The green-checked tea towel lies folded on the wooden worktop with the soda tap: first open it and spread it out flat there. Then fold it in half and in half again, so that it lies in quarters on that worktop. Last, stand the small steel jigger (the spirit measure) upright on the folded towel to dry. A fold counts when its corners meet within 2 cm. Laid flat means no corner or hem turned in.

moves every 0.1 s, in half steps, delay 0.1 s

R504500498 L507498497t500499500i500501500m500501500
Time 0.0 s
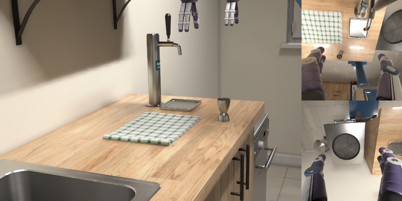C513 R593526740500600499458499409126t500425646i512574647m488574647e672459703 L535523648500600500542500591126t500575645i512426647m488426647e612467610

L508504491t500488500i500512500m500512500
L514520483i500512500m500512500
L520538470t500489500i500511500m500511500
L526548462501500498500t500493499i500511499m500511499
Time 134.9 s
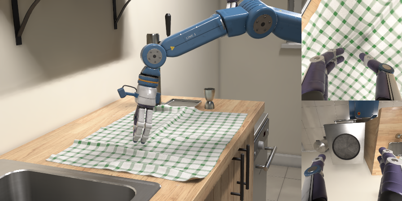C513 R593526740500600499458499409126t500425646i512574647m488574647e672459703 L484592543478597490479505598036t500527645i512474646m488474647e578512558

hold
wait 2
L517494497
L516494498
hold
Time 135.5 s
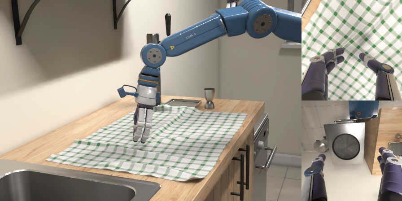C513 R593526740500600499458499409126t500425646i512574647m488574647e672459703 L484592543478597490479505598036t500527645i512474646m488474647e578511558

hold
hold
L528488476501498498500
L540480455503496495500
L551470435506492492500
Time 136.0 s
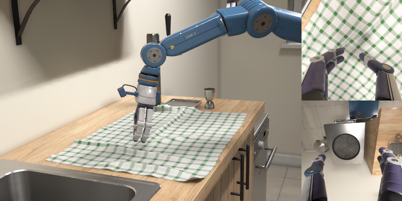C513 R593526740500600499458499409126t500425646i512574647m488574647e672459703 L485592542478597490479505598036t500527645i512474646m488474647e579511557

L559468427507492490500
L563470422506492492500
L561476420503492492500
L559484419501490496500
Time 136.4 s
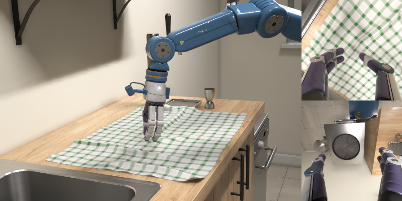C513 R593526740500600499458499409126t500425646i512574647m488574647e672459703 L494587528484599495475501597036t500527645i512474646m488474647e584510548

L559490417499492497500
L559492417497492498500
L559494417496492499500
L556494420497492501500
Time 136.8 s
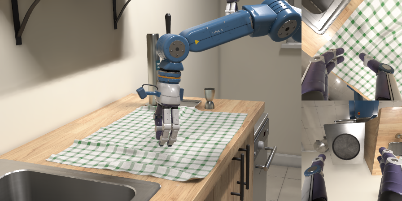C513 R593526740500600499458499409126t500425646i512574647m488574647e672459703 L502585511486599494470501595036t500527645i512474646m488474647e590512538

L555494422497494501500
L549494434497494501500
L544494450
L532494474498496499500
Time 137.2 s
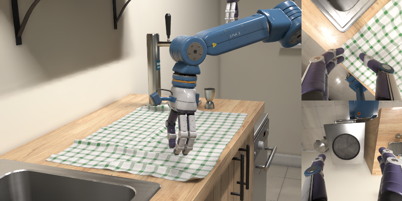C513 R593526740500600499458499409126t500425646i512574647m488574647e672459703 L510585494486599493466502594036t500527645i512474646m488474647e594516532

L522494496
hold
hold
hold
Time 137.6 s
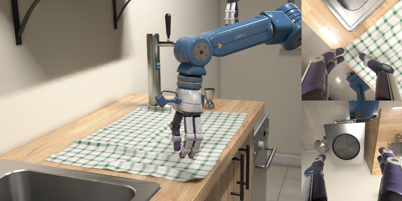C513 R593526740500600499458499409126t500425646i512574647m488574647e672459703 L512585490487599492465503594036t500527645i512474646m488474647e594517531

hold
hold
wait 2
L497500515496504507500t500489500i500511500m500512500
L476506525490510515500
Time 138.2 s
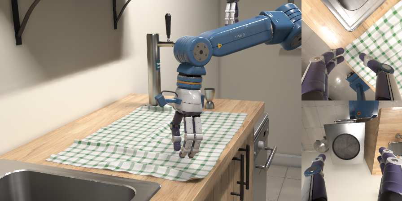C513 R593526740500600499458499409126t500425646i512574647m488574647e672459703 L512585490487599492465503594035t500527645i512474646m488474647e594517531

L458510534487514520500t500495500i500504500m500504500
L446510541484516523500t500494498i500505499m500506498
L439512544483518525500t500497500i500504500m500503500
L439514544482518527500t500493498i500506498m500507498
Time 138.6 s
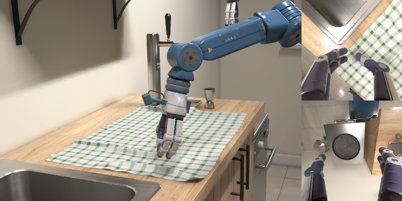C513 R593526740500600499458499409126t500425646i512574647m488574647e672459703 L499588497472595484474508596016t500517645i512483646m488484646e593516533

L439514541480516525500t500488495i500510496m500511496
L442514540482516524500t500502500i500499500m500499500
L445516538483516522500t500499500i500501500m500501500
L456516533484512520500t500507504i500496503m500495503
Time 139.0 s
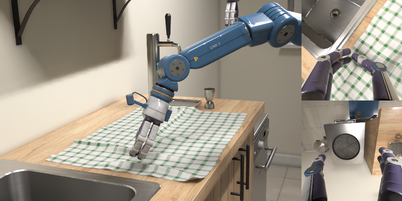C513 R593526740500600499458499409126t500425646i512574647m488574647e672459703 L482592505455586477484518597004t500510643i512489644m488490645e587516540

L475520522487508515500
L497522512493504510500
L509520504
L514516500m500499500
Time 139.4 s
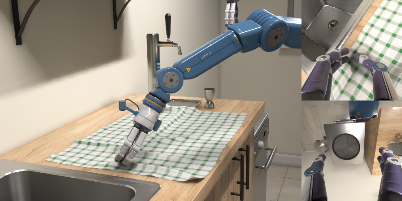C513 R593526740500600499458499409126t500425646i512574647m488574647e672459703 L475597509446580474488523596012t500515646i512486647m488487647e582520546

L514508500498500503500
L514500497
L514496493497498505500
L512496486497498508500
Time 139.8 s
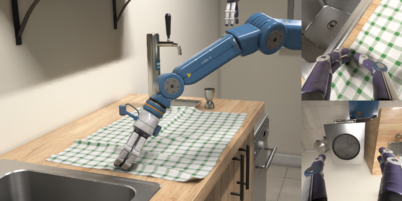C513 R593526740500600499458499409126t500425646i512574647m488574647e672459703 L474600509444579473488524596012t500515645i512486647m488486647e581522547

L510496482495500511500
L509496480493500510500
L510496482494498508500
L511496488496498507500
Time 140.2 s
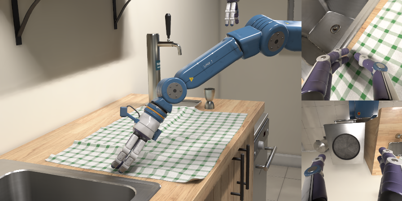C513 R593526740500600499458499409126t500425646i512574647m488574647e672459703 L473600505439574471486526596012t500515645i512486647m488486647e582523545

L512492493497500505500
L516486498498500503500
L517474500t500501500
L518462502
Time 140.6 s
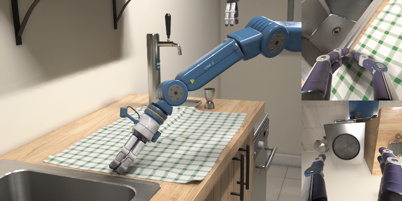C513 R593526740500600499458499409126t500425646i512574647m488574647e672459703 L472599503437571470486527595012t500515646i512486647m488486647e582524545

L519458503
L519462503
L518474502
L518488502
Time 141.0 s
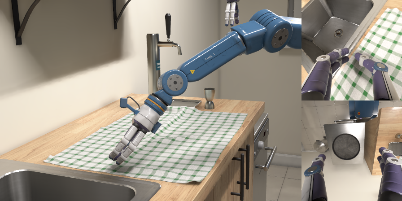C513 R593526740500600499458499409126t500425646i512574647m488574647e672459703 L472592503437571470485527595013t500516646i512486647m488486647e584520543

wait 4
L518492502
L518492502
L519492503
L519492503
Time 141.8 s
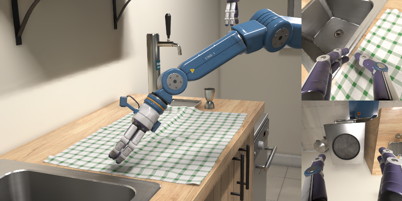C513 R593526740500600499458499409126t500425646i512574647m488574647e672459703 L472592503437571470485527595013t500516646i512486647m488486647e584520543

hold
hold
L538486494509490494500t500511500i500488500m500488500
L557478483519480486500
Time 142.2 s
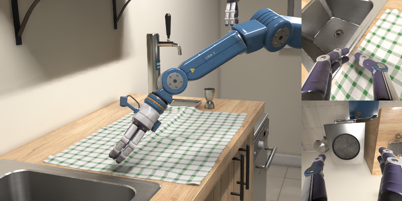C513 R593526740500600499458499409126t500425646i512574647m488574647e672459703 L472592503437572470485526595013t500516646i512486647m488486647e584520543

L578470473528470483500
L590468467532464478500t500504500
L596472466528468476500
L597476467524476475500
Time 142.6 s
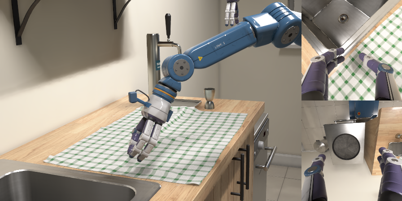C513 R593526740500600499458499409126t500425646i512574647m488574647e672459703 L485588497453585475467510594035t500527646i512474647m488475647e589516537

L598482465518488476500
L601484464514496476500
L603486466511500476500
L601488469508502477500
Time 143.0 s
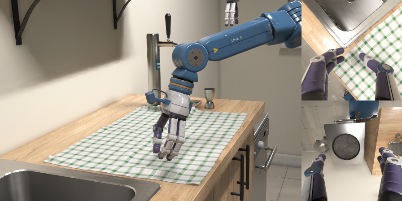C513 R593526740500600499458499409126t500425646i512574647m488574647e672459703 L502586490469594483462504593036t500527646i512474647m488474647e597516530

L591490472507502478500
L577490479507502483500
L553492490
L533492498501500496500
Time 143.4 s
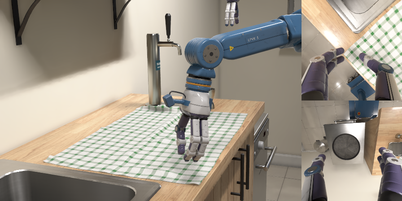C513 R593526740500600499458499409126t500425646i512574647m488574647e672459703 L515585485481598489465504593036t500527646i512474647m488474647e603519524

hold
hold
L514492533502504494500t500495500i500506500m500506500
L508490563506508487500
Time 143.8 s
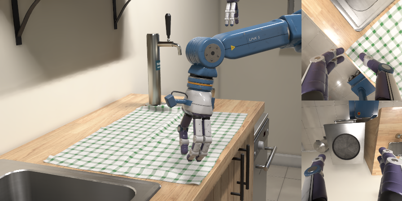C513 R593526740500600499458499409126t500425646i512574647m488574647e672459703 L516585485483598489465504593036t500527646i512474647m488474647e603519523

L505488590511512483500t500495500
L501486609512516482500t500497499i500502499m500502499
L499486620510518485500t500491497i500507498m500507498
L501490624508518488500t500497499i500503499m500503499
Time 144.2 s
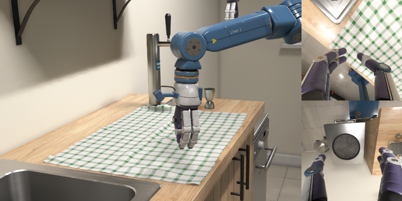C513 R593526740500600499458499409126t500425646i512574647m488574647e672459703 L513583504494600497475502597024t500521645i512480646m488480646e597514530

L505492624506518492500t500493498i500506499m500506499
L505492631503518495500t500503502i500498501m500498501
L504494633501518498500t500498500i500501500m500501500
L502494636501520498500t500504502i500498501m500498501
